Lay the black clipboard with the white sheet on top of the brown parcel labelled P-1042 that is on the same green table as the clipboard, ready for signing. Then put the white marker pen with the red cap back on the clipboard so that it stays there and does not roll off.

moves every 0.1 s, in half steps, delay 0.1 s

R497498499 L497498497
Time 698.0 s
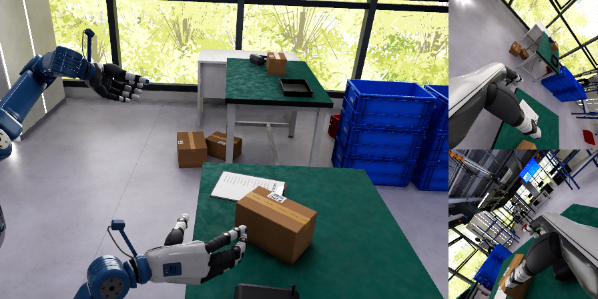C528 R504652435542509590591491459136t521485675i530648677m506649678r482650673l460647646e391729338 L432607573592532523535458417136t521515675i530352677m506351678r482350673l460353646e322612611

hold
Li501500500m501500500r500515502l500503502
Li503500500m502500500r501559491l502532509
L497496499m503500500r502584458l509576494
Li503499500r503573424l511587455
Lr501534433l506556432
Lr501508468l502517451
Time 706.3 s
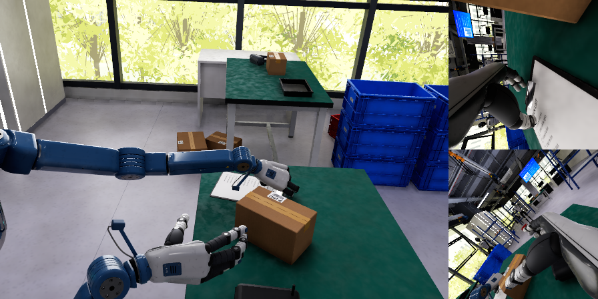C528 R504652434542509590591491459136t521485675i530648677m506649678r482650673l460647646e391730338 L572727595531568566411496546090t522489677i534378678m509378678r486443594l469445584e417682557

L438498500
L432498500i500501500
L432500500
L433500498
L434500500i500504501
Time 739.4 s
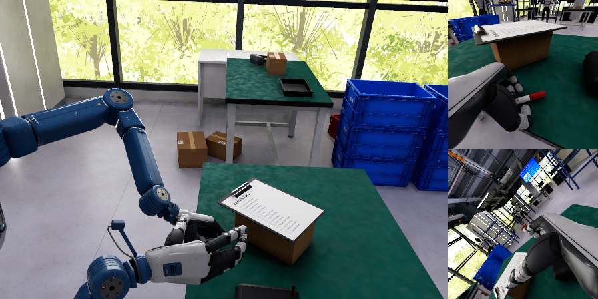C528 R504652434542509590591491459136t521485675i530648677m506649678r482650673l460647646e391730338 L502732492534584457422500438025t523466655i523401656m509438606r486443594l469444584e403635586

Lt500497500i500502500
Lt501494500i501505500
Lt501494500
Li501505500
Lt500498500i500505500
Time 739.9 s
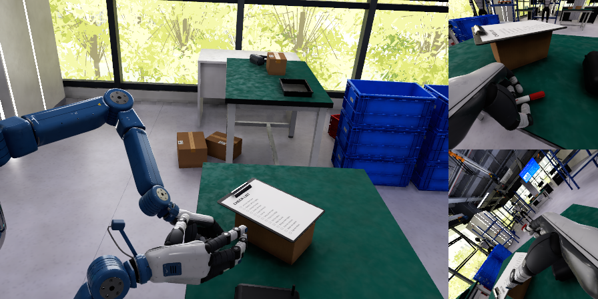C528 R504652434542509590591491459136t521485675i530648677m506649678r482650673l460647646e391730338 L502732492534584457422500438019t524461655i524405656m509438606r486443594l469444584e403635586

Li500505500
Lt500498500i500505500
Lt500497500i500505500
Lt500497500i501505500
Lt500496500i501505500
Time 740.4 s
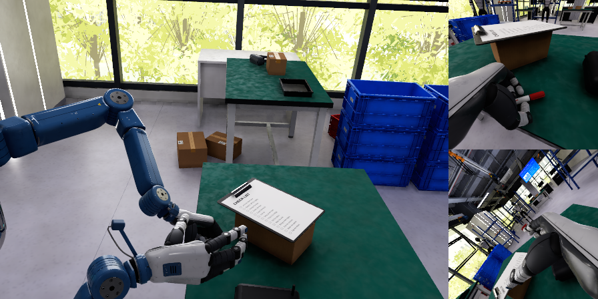C528 R504652434542509590591491459136t521485675i530648677m506649678r482650673l460647646e391730338 L502732492534584457422500438011t524458655i525412657m509438605r486443594l469444584e403635586

Li501505500
Lt500496500i500505500
Lt500496500i500505500
Lt500496500i500505500
Lt500496500i500502500
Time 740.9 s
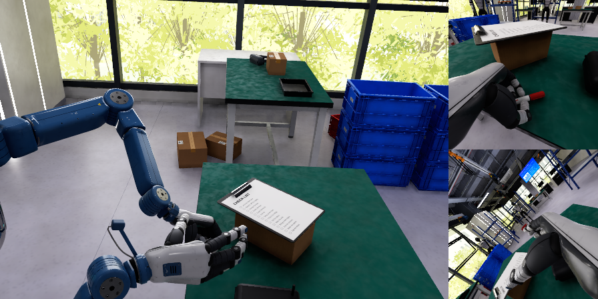C528 R504652434542509590591491459136t521485675i530648677m506649678r482650673l460647646e391730338 L502732492534584457422500438002t524452655i526419657m509438605r486443594l469444584e403635586

Lt500496500i500500499
Lt500499499i500503499
Lt501497497i501506497m500500497r500500497l501500498
Lt501496497i502508497m500501495r500500496l501499496
Lr500500496
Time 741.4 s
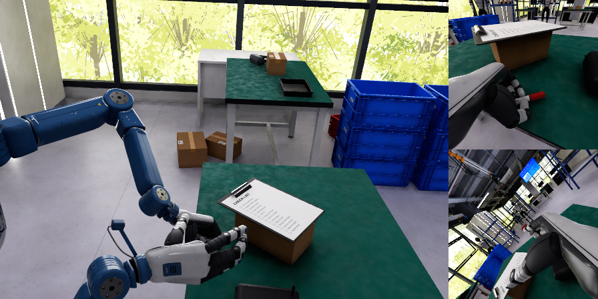C528 R504652434542509590591491459136t521485675i530648677m506649678r482650673l460647646e391730338 L502732492534584457422500438001t524451655i526420657m509438605r486443593l470444584e403635586

Lt500496498i501504498m500500495r500500496l501499496
Lt500497499i500502499m500500495r500500496l501499497
Lr500500496l500499497
Lm500499496r499499497l500499497
hold
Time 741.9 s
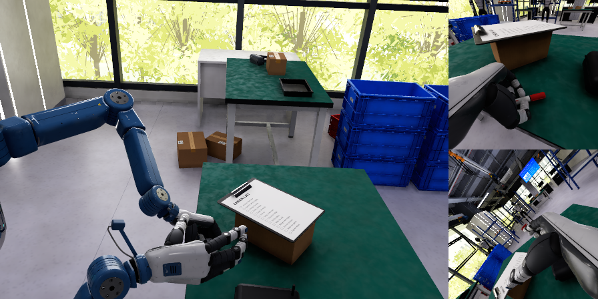C528 R504652434542509590591491459136t521485675i530648677m506649678r482650673l460647646e391730338 L502732492534584457422500438001t524452655i526420657m509439597r486443587l470443578e403635586

hold
L497488499
L500472500
L503444501500496500500
L504418500500492500500
